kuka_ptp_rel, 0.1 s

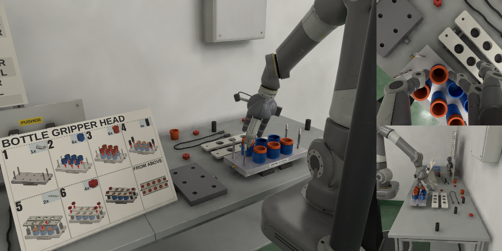R joints 24 -11 5 137 7 54 6, 415 -46 106, 22 18 -96, 62 -79 0, 40, tips 0 -33 176, 30 95 176, 0 29 178, -30 95 176. Torso joints 680. Base. Camera -268 625 524, 80 -48 -36, -53 -85 -4

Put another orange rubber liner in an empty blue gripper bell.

PTP_REL {A1 -0.09, A2 0.12, A3 0.10, A4 0.23, A5 0.24, A6 -0.47, A7 0.15}
GRIP(24.7)
